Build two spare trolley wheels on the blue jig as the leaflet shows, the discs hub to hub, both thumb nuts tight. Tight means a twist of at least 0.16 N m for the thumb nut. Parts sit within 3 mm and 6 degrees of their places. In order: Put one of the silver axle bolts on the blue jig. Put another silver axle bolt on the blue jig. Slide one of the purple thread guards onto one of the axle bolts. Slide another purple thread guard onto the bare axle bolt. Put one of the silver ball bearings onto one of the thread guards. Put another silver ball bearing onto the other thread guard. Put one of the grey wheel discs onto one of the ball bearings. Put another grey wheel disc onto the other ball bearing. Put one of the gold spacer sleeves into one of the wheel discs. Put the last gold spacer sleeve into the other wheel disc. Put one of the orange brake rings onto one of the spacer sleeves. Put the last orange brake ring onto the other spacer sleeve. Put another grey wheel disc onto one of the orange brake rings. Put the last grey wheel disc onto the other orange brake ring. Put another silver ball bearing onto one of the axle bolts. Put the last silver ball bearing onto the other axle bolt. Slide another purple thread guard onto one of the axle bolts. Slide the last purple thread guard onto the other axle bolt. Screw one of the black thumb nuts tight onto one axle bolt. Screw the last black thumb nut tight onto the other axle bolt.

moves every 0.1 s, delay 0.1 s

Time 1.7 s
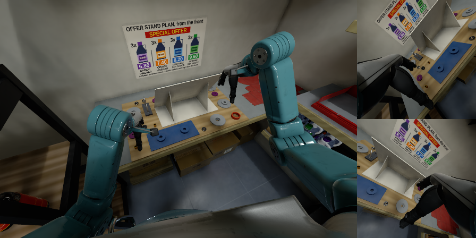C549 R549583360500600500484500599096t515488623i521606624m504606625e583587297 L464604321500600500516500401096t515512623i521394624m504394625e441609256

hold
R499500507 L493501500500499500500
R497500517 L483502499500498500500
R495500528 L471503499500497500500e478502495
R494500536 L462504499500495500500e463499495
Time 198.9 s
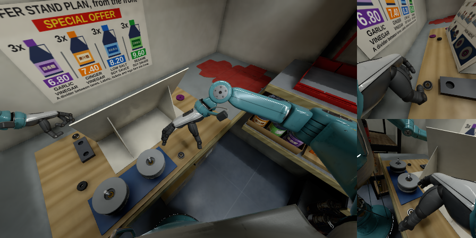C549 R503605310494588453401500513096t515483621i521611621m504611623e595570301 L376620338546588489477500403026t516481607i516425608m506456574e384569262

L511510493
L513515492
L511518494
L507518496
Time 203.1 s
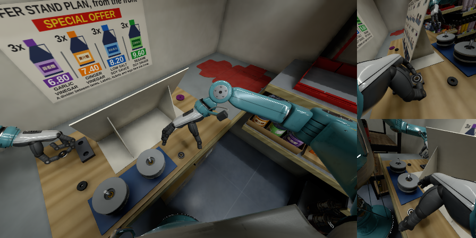C549 R503605310494588453401500513096t515483621i521611621m504611623e595570301 L399612302534588468431500428015t518474607i517435608m506455563e372569232

L531483474500518499500
L533484476500517499500
L535485477499517499500
L536485478499517499500
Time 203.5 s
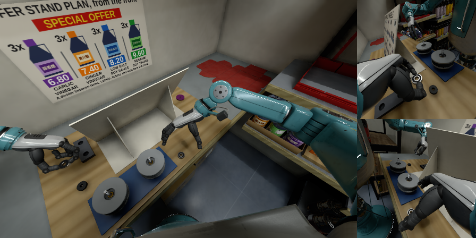C549 R503605310494588453401500513096t515483621i521611621m504611623e595570301 L412605290525588460415500448014t518474607i517434608m506455563e370567229

L537487480499516499500
L539490481499514499500
L540495482500508499500
L540499483500503499500t499499499i501505498
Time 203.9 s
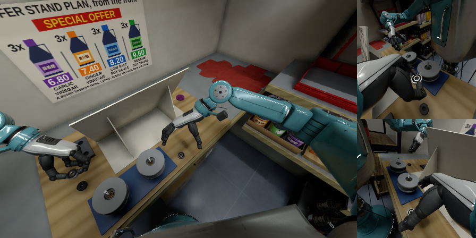C549 R503605310494588453401500513096t515483621i521611621m504611623e595570301 L427599281515588454405500469014t518474607i517434608m506455563e372569233

L539505484
L537509485t499498498i501506497
L528510488t500497498i501507497
L518509492
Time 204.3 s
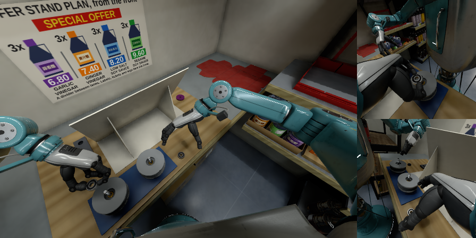C549 R503605310494588453401500513096t515483621i521611621m504611623e595570301 L444601274514588454404501471015t518474607i518435608m506455563e374574234

L509505497t500498499i501505498m500500499
L503502499t499500499i501504498
Lt499501499i501503498m500500501
L499500500m500500503
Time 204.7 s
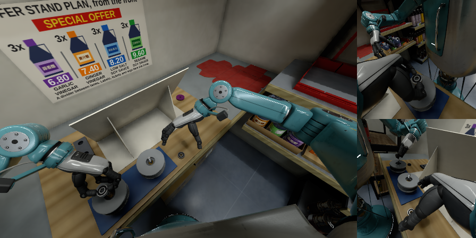C549 R503605310494588453401500513096t515483621i521611621m504611623e595570301 L449603272515588454404501471015t518474607i518435608m506455563e376577234

Li500503499m500501503
Lm500501503
hold
hold
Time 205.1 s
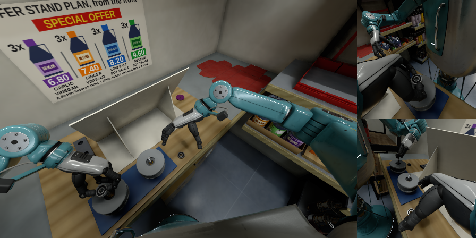C549 R503605310494588453401500513096t515483621i521611621m504611623e595570301 L449603272515588454404501471015t517476606i518435607m506456566e375576234

L500502501501500501500
L500504501
L500506500501500501500
L500508500
